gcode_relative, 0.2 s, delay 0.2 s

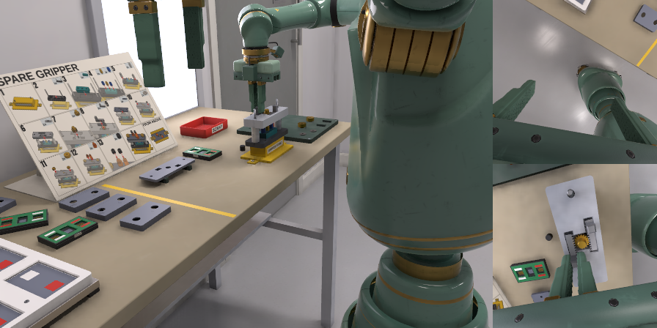R 403 -295 117, 0 0 -100, -97 26 0, 9. L 338 334 323, 0 0 -100, 0 -100 0, 110. Base. Camera 118 826 400, 26 -90 -35, -96 -26 -4

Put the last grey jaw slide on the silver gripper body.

T1 G91 G1 X0.0 Y0.0 Z0.0 A0.0 B0.0 C0.0 S0.0
